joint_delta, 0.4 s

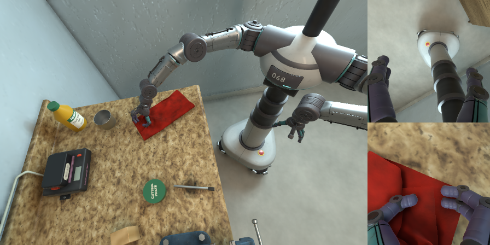R joints 110 33 8 46 0 -27 46, 519 -394 914, 62 -4 -79, 12 -98 14, 24, tips 0 -17 84, 8 17 85, -8 17 85. L joints 121 38 60 137 101 66 1, 224 109 921, 0 0 -100, 0 -100 0, 83, tips 0 50 96, 8 -49 97, -8 -49 97. Torso joints 302. Camera 634 33 1569, -31 -37 -88, -60 79 -12

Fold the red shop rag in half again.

R504497500511491509483488t500505500i500493500m500493500 L500500500499500500500500
